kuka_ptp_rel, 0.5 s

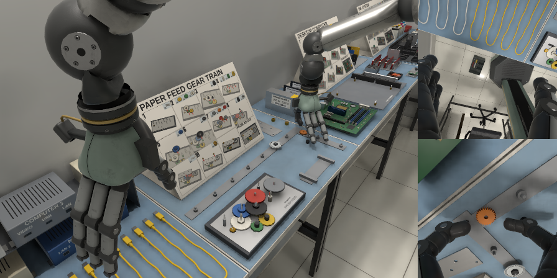R joints 101 75 -124 103 -67 0 -17, 426 -463 822, -2 3 -100, -70 72 3, 41, tips 0 -30 129, 23 103 129, 0 28 131, -23 101 131. L joints -18 145 18 113 -56 42 -125, 474 339 1120, 0 0 -100, 0 -100 0, 126, tips 0 76 145, 23 -74 147, 0 -74 147, -23 -74 147. Torso joints 727. Base. Camera 233 533 1426, 44 -71 -55, -87 -49 -5

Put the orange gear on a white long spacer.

R: PTP_REL {A1 -1.65, A2 -0.62, A3 -0.30, A4 -0.94, A5 1.85, A6 -0.32, A7 -0.34}
R: GRIP(41.0)
